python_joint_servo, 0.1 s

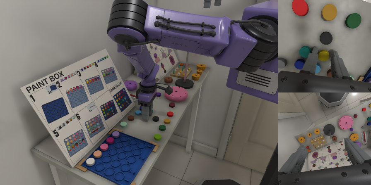R joints 170 40 42 113 -2 -107 80, 381 -187 1215, 0 0 -100, 0 100 0, 94. L joints 112 45 34 117 71 55 -108, 406 226 803, 0 0 -100, -34 94 0, 34. Torso joints 767. Base. Camera -70 778 1335, 60 -63 -50, -73 -69 0
right.servo_j([2.959, 0.692, 0.728, 1.964, -0.035, -1.868, 1.394])
right.gripper.move(0.094)
left.servo_j([1.947, 0.783, 0.594, 2.049, 1.234, 0.967, -1.885])
left.gripper.move(0.034)
torso.move(0.767)
base.move(0.000, 0.000, 0.000)

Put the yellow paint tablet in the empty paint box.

left.servo_j([1.935, 0.776, 0.597, 2.043, 1.230, 0.961, -1.876])
